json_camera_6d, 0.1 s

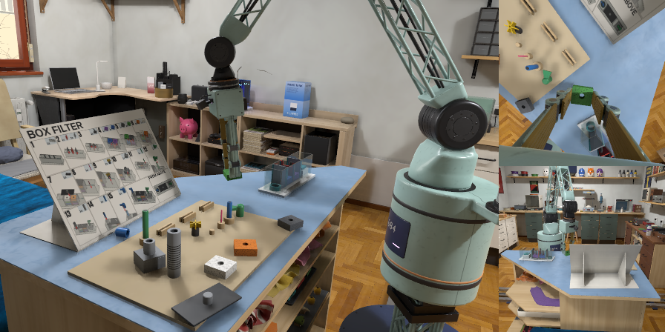R -54 1 1185, 8 95 31, -28 -28 92, 52. Base. Camera 465, 6 -96 -29
{"arm": {"position": [-0.054, 0.001, 1.185], "rotation": [-0.956, 0.161, -0.246, -0.284, -0.280, 0.917], "gripper": 0.052}, "base": [0.000, 0.000, 0.000]}

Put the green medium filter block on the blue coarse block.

{"arm": {"position": [-0.015, -0.014, 1.215], "rotation": [-0.897, 0.192, -0.398, -0.438, -0.277, 0.855], "gripper": 0.040}, "base": [0.000, 0.000, 0.000]}
